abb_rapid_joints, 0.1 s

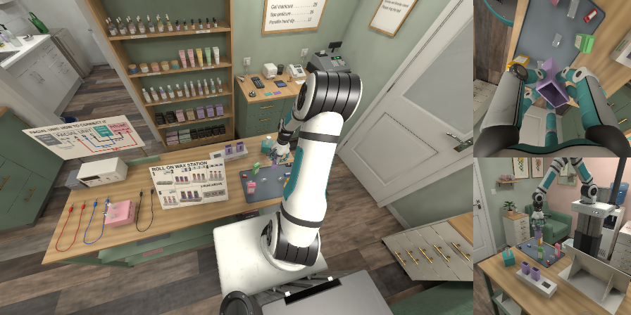R joints 25 31 113 0 35 4, 500 -203 253, 0 0 -100, 88 -47 0, 47, tips 0 -29 146, 22 -7 145, 21 25 147, -21 25 146, -21 -7 145. Torso joints 925. Base. Head -14 53. Camera 15 167 1003, 59 -15 -80, -25 -97 0
MoveAbsJ [24.7,31.5,113.2,-0.3,35.3,3.6], vmax, fine, tool0;
g_MoveTo 46.9;
Set_thumb [0.0,-28.6,146.4];
Set_index [22.0,-7.2,145.3];
Set_middle [21.1,24.9,146.5];
Set_ring [-21.3,25.3,146.5];
Set_little [-21.1,-6.8,145.5];
Set_torso [924.9];
Set_base [0.0,0.0,0.0];
Set_head [-14.3,52.7];

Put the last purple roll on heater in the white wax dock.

MoveAbsJ [19.8,33.1,110.5,0.1,36.2,14.0], vmax, fine, tool0;
g_MoveTo 32.1;
Set_thumb [0.0,-17.8,142.0];
Set_index [11.1,-8.2,140.3];
Set_middle [5.2,17.0,139.8];
Set_ring [-5.5,19.3,140.6];
Set_little [-10.1,-9.8,140.5];
Set_base [-0.2,0.2,0.0];
